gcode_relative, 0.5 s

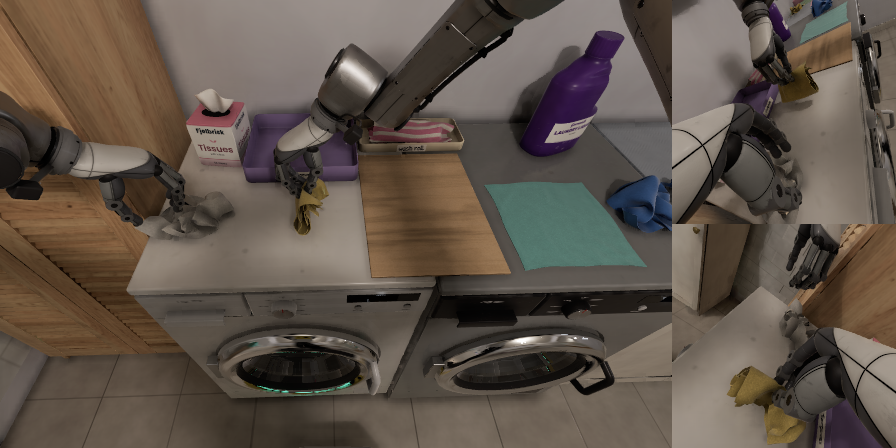R 612 65 107, -1 -9 -100, 0 100 -9, 1, tips 18 45 133, 25 61 135, 6 62 135, -11 57 131. L 522 315 138, 0 0 -100, -62 79 0, 49, tips 13 -19 134, 25 -83 136, 7 -83 135, -11 -84 131. Base. Head 0 49. Camera 134 2 550, 66 0 -75, 0 -100 0

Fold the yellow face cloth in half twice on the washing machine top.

T1 G91 G1 X-1.9 Y8.9 Z-14.1 A-1.5 B-0.3 C0.0 S0.0
T2 G91 G1 X0.0 Y0.0 Z0.0 A0.0 B0.0 C0.0 S48.9
